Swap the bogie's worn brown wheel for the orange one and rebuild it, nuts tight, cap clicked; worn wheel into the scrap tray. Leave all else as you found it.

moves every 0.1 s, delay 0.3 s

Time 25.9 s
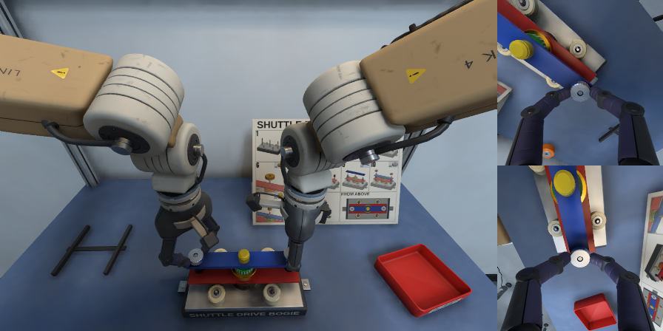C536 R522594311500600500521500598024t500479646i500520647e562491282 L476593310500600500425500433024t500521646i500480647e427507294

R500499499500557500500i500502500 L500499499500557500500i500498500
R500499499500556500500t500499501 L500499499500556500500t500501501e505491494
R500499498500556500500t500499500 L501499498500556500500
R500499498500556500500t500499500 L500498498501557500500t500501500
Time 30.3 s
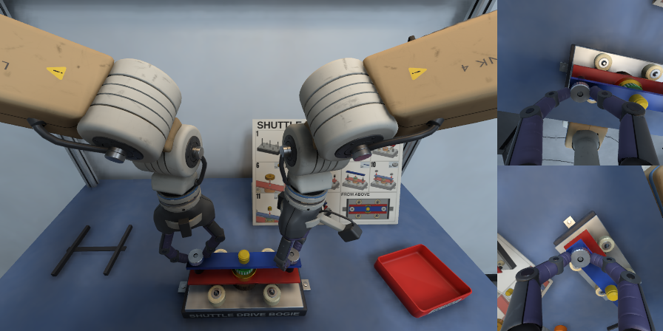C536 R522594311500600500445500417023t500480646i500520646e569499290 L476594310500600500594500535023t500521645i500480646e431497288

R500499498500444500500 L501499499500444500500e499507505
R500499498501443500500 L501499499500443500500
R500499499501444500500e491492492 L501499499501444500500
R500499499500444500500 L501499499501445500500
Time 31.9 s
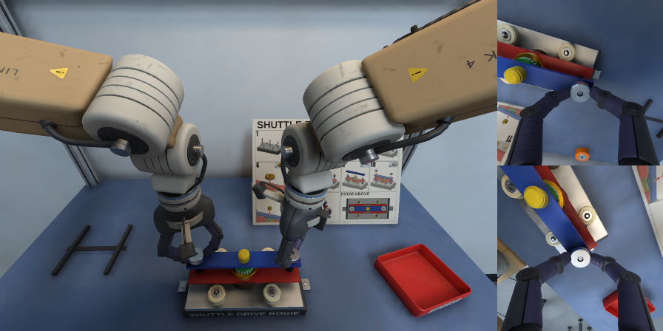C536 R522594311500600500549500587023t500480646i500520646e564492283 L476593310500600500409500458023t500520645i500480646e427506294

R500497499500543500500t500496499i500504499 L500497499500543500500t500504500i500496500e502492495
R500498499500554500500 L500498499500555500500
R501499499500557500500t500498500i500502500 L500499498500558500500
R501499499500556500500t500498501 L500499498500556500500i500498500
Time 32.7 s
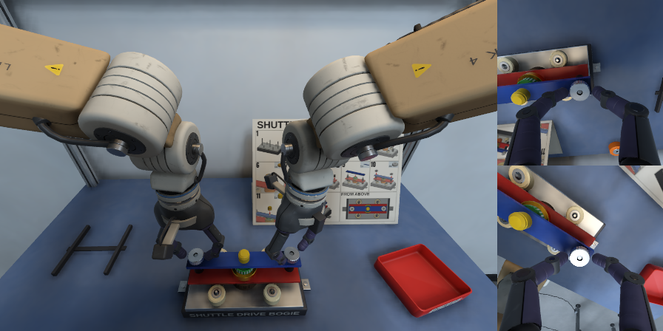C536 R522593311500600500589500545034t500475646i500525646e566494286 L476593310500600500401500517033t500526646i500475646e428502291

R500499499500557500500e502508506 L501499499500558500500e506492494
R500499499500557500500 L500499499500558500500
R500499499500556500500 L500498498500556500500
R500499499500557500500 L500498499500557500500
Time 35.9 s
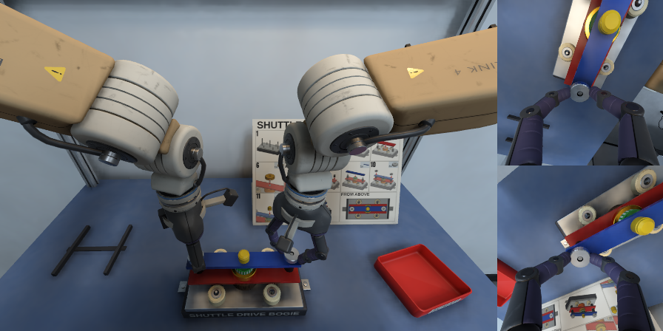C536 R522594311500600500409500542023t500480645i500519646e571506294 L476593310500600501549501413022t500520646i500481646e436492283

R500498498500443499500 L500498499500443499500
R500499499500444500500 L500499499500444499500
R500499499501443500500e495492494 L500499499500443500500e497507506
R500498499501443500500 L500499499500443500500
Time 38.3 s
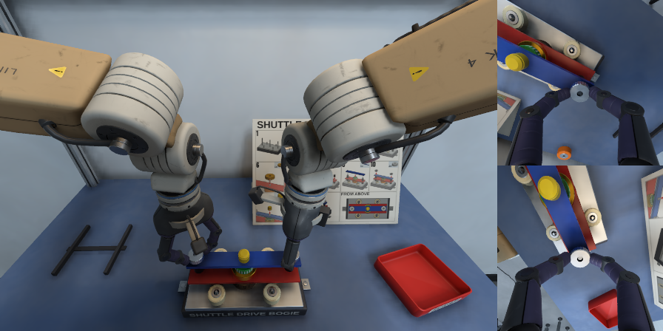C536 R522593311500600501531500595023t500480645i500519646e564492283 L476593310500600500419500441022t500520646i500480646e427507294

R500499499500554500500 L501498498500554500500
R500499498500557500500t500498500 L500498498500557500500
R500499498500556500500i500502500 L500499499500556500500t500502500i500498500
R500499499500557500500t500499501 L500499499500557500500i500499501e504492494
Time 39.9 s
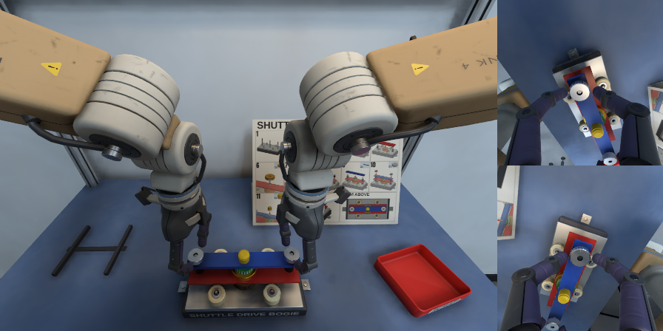C536 R522593311500600500521500402034t500474646i500525646e571503292 L476593310500600501540499591035t500526645i500474647e432495286

R500499498500557500500e500502501 L500498499500556500500
R500499499500557500500 L500498499500558500500e504499499
R500498499500557501500e500501501 L500499498500557500500
R500499499500557501500e500500500 L500499499500557500500e500502502
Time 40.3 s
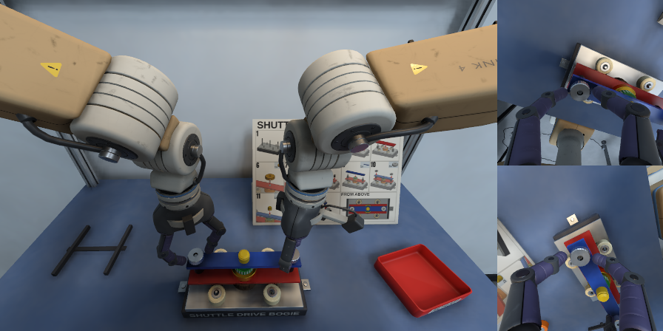C536 R522593311500600501444500417035t500473646i500525646e572506294 L476593310500600500594500535035t500526645i500474647e434492283

R500499498500556500500 L500499499500556500500
R500499498499556500500e498499499 L500499499500556500500e500502502
R500499499500556501500 L500498499500556500500e500501502
R500499499500553501500t500505500i500496501 L500499499500553500500t500496501i500505500
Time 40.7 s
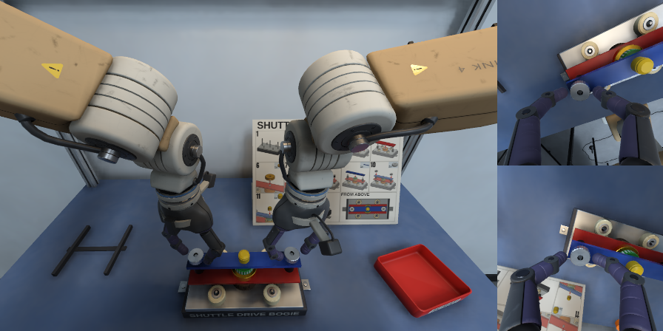C536 R522593311500600501401500484035t500473646i500525646e572506294 L476593310500600500589500455035t500526645i500474647e435491282

R500500499500542500500 L500500499500542500500
R500501499500528500500t500505500i500496500 L500501499500528500500t500496500i500505500
R500500499500514500500t500505500i500494500 L500500498500514500500t500495500i500505500
Rt500501500i500494500 Lt500498499i500502499
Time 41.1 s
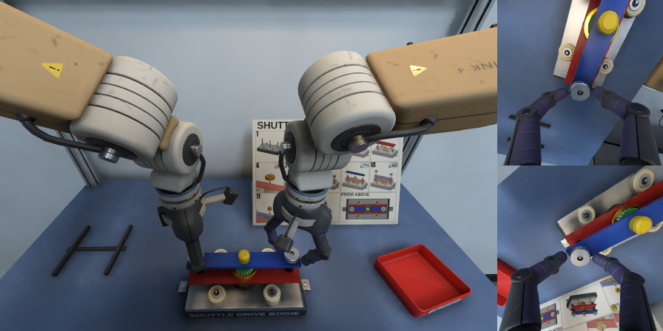C536 R522593311500600501420499560034t500474646i500525646e572507295 L476593310500600500530500405034t500525646i500475647e436491282

Rt500506498i500491497 Lt500493498i500511497
Rt500512496i500482493 Lt500487495i500520492
R500499498500498500500t500517493i500475489 L500499499500498500500t500483493i500525489
R500499498500491500500e499497498 L500499499500491500500t500484494i500524490
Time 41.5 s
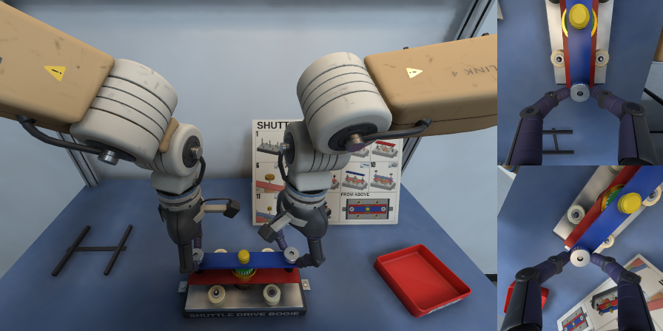C536 R522593311500600500438500579027t500478647i500521648e572508296 L476593310500600500504500400027t500522646i500478647e436491281

R500499498500480500500t500517493i500475489 L499499499501481500500t500483494i500524490
R500498499500465500500 L499499499501465500500
R500498499500452500500 L500499499500451500500
R500499499501446500500e496491495 L500498499500445500500
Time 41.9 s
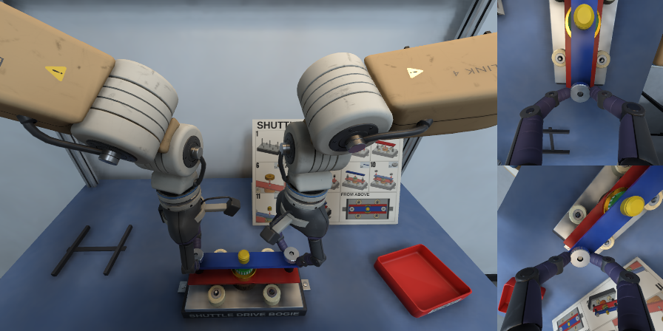C536 R522593311500600500432500573023t500480646i500520647e572508295 L476593310500600500513500401023t500521646i500480646e436491282

R500499498501443500500 L500499499500443500500
R500498498501443500500 L500499499501444500500
R500498499500444499500 L500499499501444500500e495507506
R500499499500444499500 L500499499500444500500
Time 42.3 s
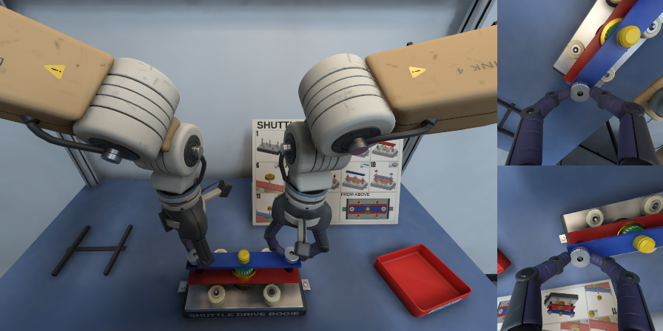C536 R522594311499600501401499513023t500480646i500520646e572505294 L476593310500600500573500432023t500520646i500480646e434493284

R500499499500444500500e495491493 L500499499500444500500
R500499499500444500500 L500499498500445500500
R500498498501444500500 L500499498501444500500
R500498499501444500500 L500499499501443500500e497507506
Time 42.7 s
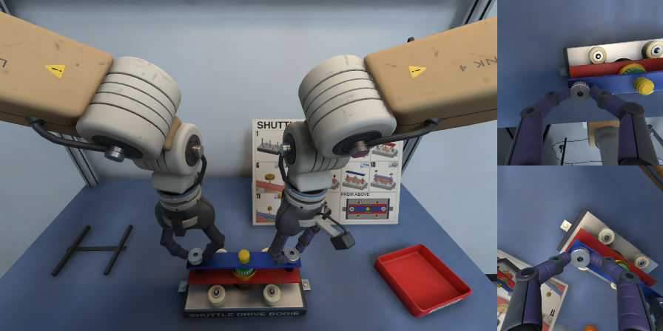C536 R522593311500600500422500437023t500480646i500520646e570502292 L476593310500600500600500505023t500520646i500480646e432496287

R500499499501443500500 L500499499500443500500
R500499499500443500500 L500499499500443500500
R500499499500443500500e493492493 L500499499500443500500
R500499499501443500500 L500499499500443500500
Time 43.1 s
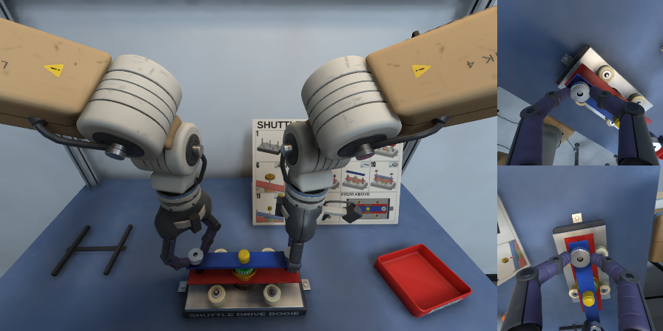C536 R522593311500600500490500400023t500480646i500520646e569498289 L476593310500600501566500575023t500520646i500480646e430499289

R500499498501442500500 L500499499501443500500e498507504
R500499499501444500500 L500499499501444500500
R500499499500444500500 L500499499500444500500
R500499499500444500500e496498498 L500499499500444499500
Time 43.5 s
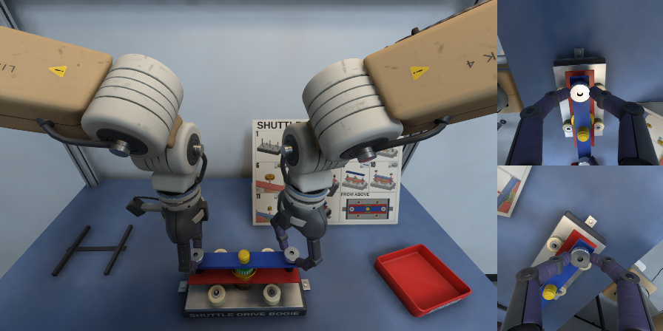C536 R522594311499600500566501425023t500480646i500520646e566494286 L476593310500600500490500600023t500520646i500480646e428503292

R500499499501443500500 L500499499500443499500e500501501
R500499499501443500500e500501501 L500499499500443500500
R500499498501444500500 L500499499500444500500e502501501
R500499499500443500500e501503503 L500499499500443500500e502499500
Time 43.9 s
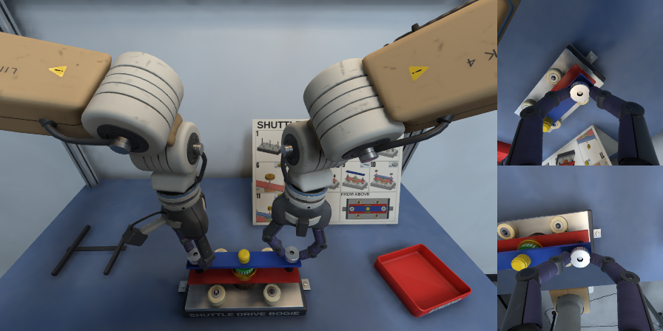C536 R522593311500600500600500496023t500480646i500520646e564492283 L476593310500600500422500562023t500520646i500480646e427506294

R500499499500444500500 L500499499501444500500
R500499499500444500500 L500499499500444500500e501500500
R500499499500448500500t500512496i500481493 L500499499500447499500t500488496i500519493e500499499
R500497498500466500500t500504499i500493498 L500498499500466499500t500496499i500506498
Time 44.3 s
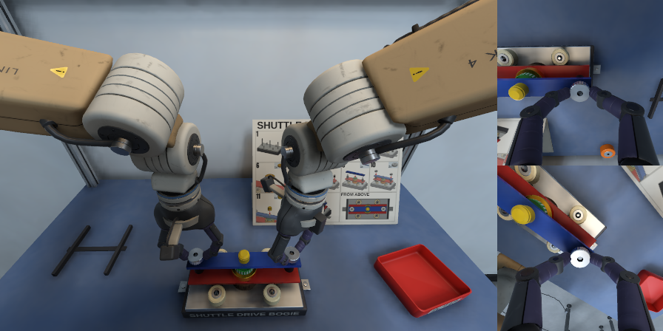C536 R522593311500600500572500570023t500480645i500520646e564492283 L476593310500600500401500486023t500520646i500480646e428506293

R500496499500490500500t500499500i500501500 L500496499500490500500t500501500i500499500
R500496499500520500500t500497500i500503500 L500496499500520500500t500503500i500497500
R500497499500543500500t500496500i500504500 L500497499500543500500t500504500i500496500
R500498498500555500500 L500499498500555500500e504491495
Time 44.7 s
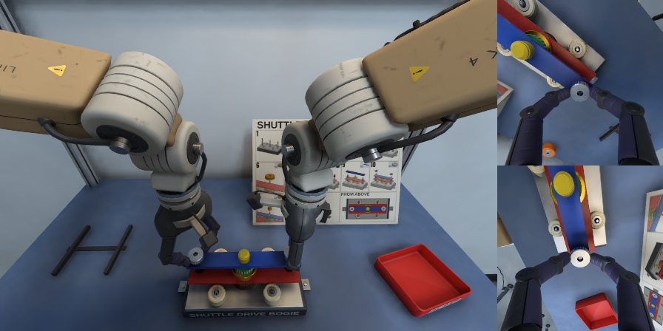C536 R522593311500600500521500598025t500479646i500521647e562490281 L476593310500600500426500433024t500521646i500480646e427505293

R500499498500557500500i500503500 L500499498500557500500
R501499499500557500500t500499500 L501499498500557500500t500501500i500498500
R501499499500556500500t500499500 L500499499500556500500t500501500
R500499499500557500500t500499500 L500499499500557500500e505492494
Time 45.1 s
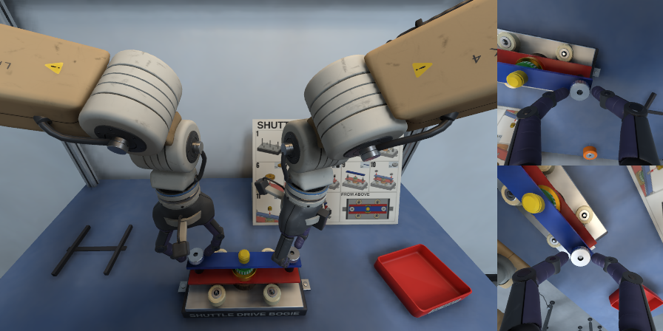C536 R522593311500600500573500569032t500475646i500524647e564492283 L476593310500600500401500487032t500525646i500476646e428503292

R500499499500557500500 L500498499501557500500t500501500
R500499499500556500500 L500498499501556500500
R500499499500557500500e503508506 L500498499500557500500
R500499498500556500500 L500499499500556501500
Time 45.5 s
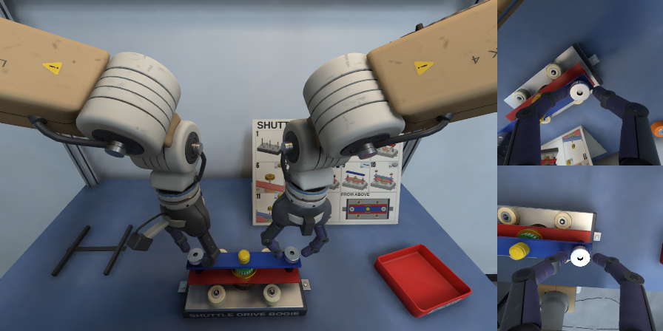C536 R522592311500600500600500496035t500474646i500526647e567495286 L476593310500600500421500562035t500526646i500474646e429500289

R500499498500556500500 L500499499500557501500e508492494
R500499499500556500500 L500499498500556500500
R500499499500557500500 L500498498500557500500
R500499499499557500500 L500499499500556500500
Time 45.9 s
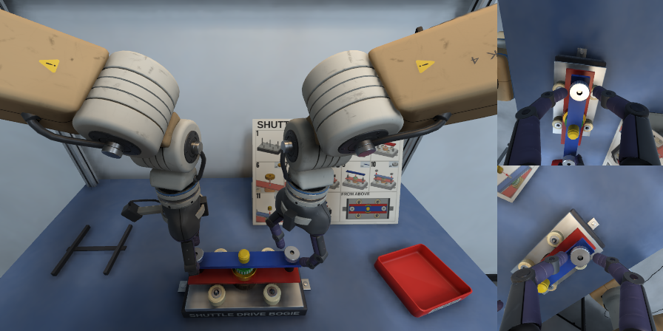C536 R522592311500600501566501425035t500474646i500526647e569498289 L476592310500600500491500600035t500527646i500474646e431496287

R500499499500556500500e501508505 L500499499500556500500e508493493
R500499499500556500500 L500499499500557500500
R500499498500556500500 L500498499500556500500
R500499498499557500500 L500498499500556500500e502500500
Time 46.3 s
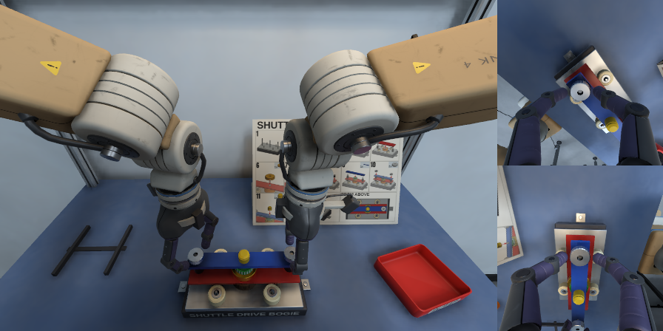C536 R522593311499600500490500401035t500474646i500526647e571502292 L476592310500600500566500575035t500527646i500474646e433493284

R500499499500557500500e500504502 L500499499500557500500e499502503
R500499499500557500500e499500500 L500499499500557500500
R500499499500556500500 L500499499500556500500e501500500
R501499499500556500500e500500500 L500498499500556500500e499502502
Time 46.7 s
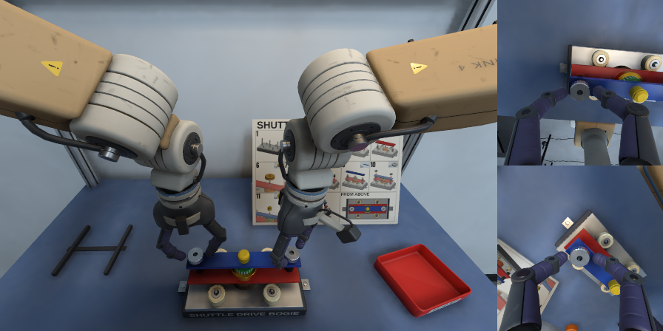C536 R522593311500600500421500439035t500474646i500526647e572506294 L476592310500600500600500504035t500527646i500474646e436491282

R500499499500557501500 L500499499500557500500
R500498499500557501500e500499499 L500499499500557500500
R500499498500554500500t500505500i500494500e499498499 L500499498500554500500t500495500i500505500
R500500498500542500500 L500500498500542500500
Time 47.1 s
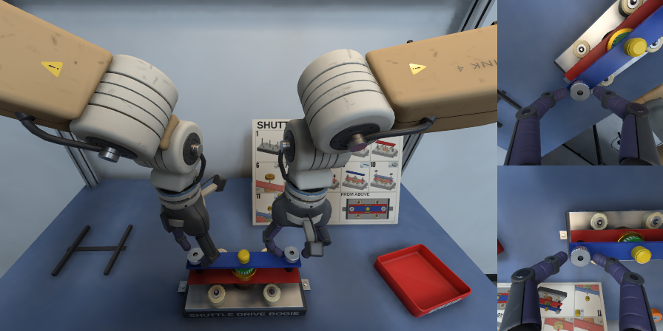C536 R522593311500600501401500514035t500474646i500526647e572506294 L476592310500600500572500430035t500527646i500474646e436491282

R500501499500528500500t500505500 L500500499500528500500t500495500
R500501500500514500500t500505500i500499500 L500501499500514500500t500495500i500505500
R500499499t500503499i500495498 Lt500499500i500501500
Rt500509497i500486495 Lt500493497i500509497
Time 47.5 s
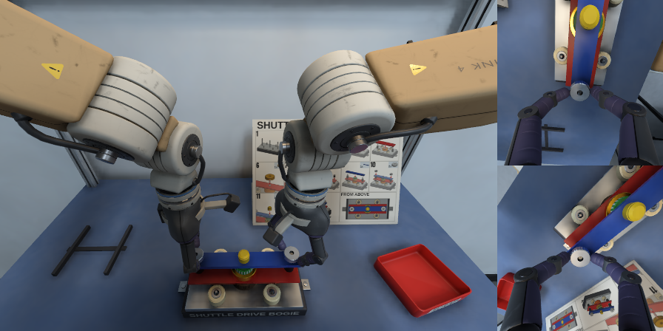C536 R522593311500600501432499573027t500478646i500522647e572506294 L476593310500600500512500401028t500522646i500478647e438489280

Rt500514494i500477491 Lt500488495i500518493
R500499499500498500500t500516494i500476490 L500499499500498500500t500483493i500524490
R500499498500491500500t500516493i500476490 L500498499500491500500
R500498498500481500500 L500498499500481500500
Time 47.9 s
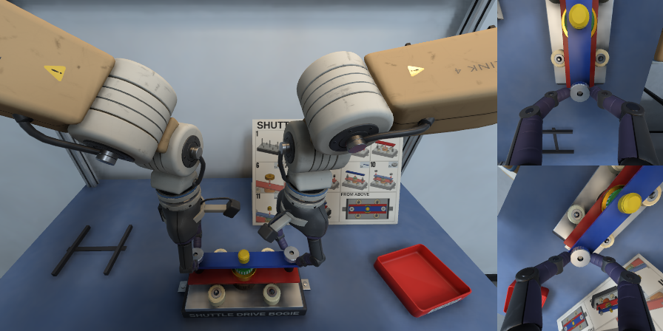C536 R522593311500600501438500578024t500480646i500520646e572506295 L476593310500600500504500400024t500521646i500479646e438489280

R500498499500466500500t500516494e498494496 L500498499500466500500
R500498499500453500500 L500498499501453500500
R500498498500447500500 L499498499501447500500
R500499498500445500500 L500499499500445499500
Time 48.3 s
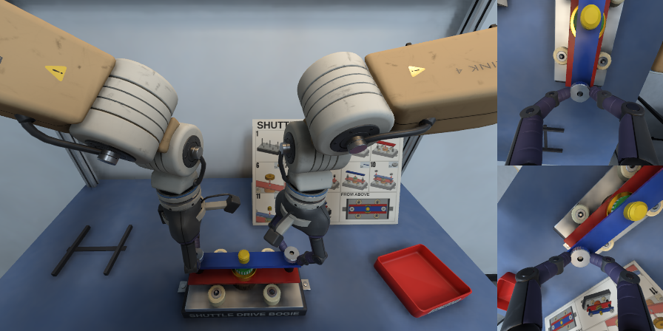C536 R522593311500600500424500565023t500480645i500520646e572506294 L476593310500600500523500403023t500520646i500480646e438490280

R500499498500445500500e495491494 L500499499500444499500
R500498498501446500500 L500498499500446500500
R500498498501444500500 L500498499500444500500
R500499499500445500500 L500499499500445500500e497506506
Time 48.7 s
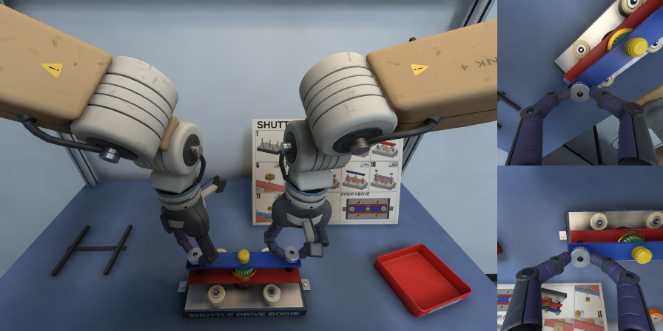C536 R522593311499600500400499496023t500480646i500520646e571503292 L476593310500600500583500445023t500520646i500481646e434492283

R500499499500445499500 L500499498501445500500
R500499498501445500500e493491493 L500499498501446500500
R500499498501444500500 L500499499500444500500
R500498498500445500500 L500499499500445500500
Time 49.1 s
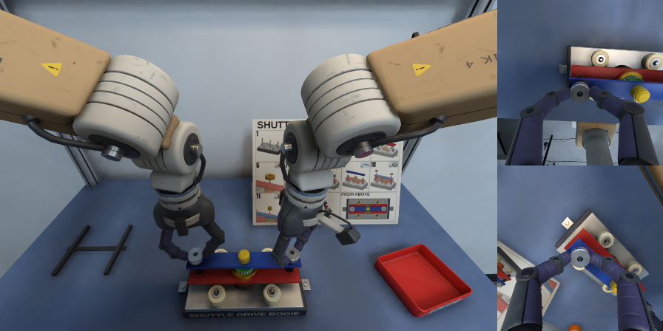C536 R522593311499600500432500426023t500480646i500519646e570499290 L476593310500600500598500520023t500520646i500480646e432495286

R500499499500446499500 L500499499500446500500
R500499499501445500500 L500499499500445500500
R501499499501445500500e493493493 L500499499500445500500e498507505
R501499499500445500500 L500499499500445500500
